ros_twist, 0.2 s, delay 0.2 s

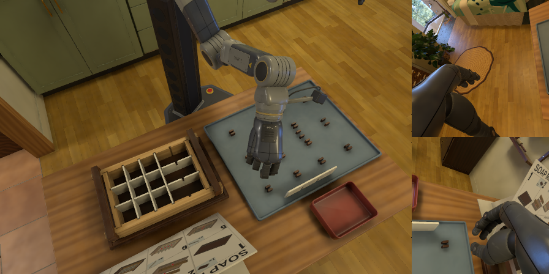R 552 -462 140, 3 -8 -100, 44 -89 9, 11, tips 15 34 124, 24 59 125, 6 60 125, -10 40 66, -21 39 60. L 493 113 266, 0 0 -100, -100 0 0, 96, tips 15 12 123, 21 -106 124, 4 -106 125, -13 -107 122, -28 -104 102. Base. Camera 603 -761 759, -32 40 -86, 83 55 -5

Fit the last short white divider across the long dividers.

right_twist: {linear: {x: 0.173, y: 0.107, z: -0.014}, angular: {x: 0.01, y: -0.02, z: 0.71}}
right_gripper: {position: 0.011}
right_thumb: {thumb_x: 0.000, thumb_y: 0.000, thumb_z: 0.000}
right_index: {index_x: 0.000, index_y: 0.000, index_z: 0.000}
right_middle: {middle_x: 0.000, middle_y: 0.000, middle_z: 0.000}
right_ring: {ring_x: 0.000, ring_y: 0.000, ring_z: 0.000}
right_little: {little_x: 0.000, little_y: 0.000, little_z: 0.000}
left_twist: {linear: {x: 0.000, y: 0.000, z: 0.000}, angular: {x: 0.00, y: 0.00, z: 0.00}}
left_gripper: {position: 0.096}
left_thumb: {thumb_x: 0.000, thumb_y: 0.000, thumb_z: 0.000}
left_index: {index_x: 0.000, index_y: 0.000, index_z: 0.000}
left_middle: {middle_x: 0.000, middle_y: 0.000, middle_z: 0.000}
left_ring: {ring_x: 0.000, ring_y: 0.000, ring_z: 0.000}
left_little: {little_x: 0.000, little_y: 0.000, little_z: 0.000}
cmd_vel: {linear: {x: 0.000, y: 0.000}, angular: {z: 0.00}}
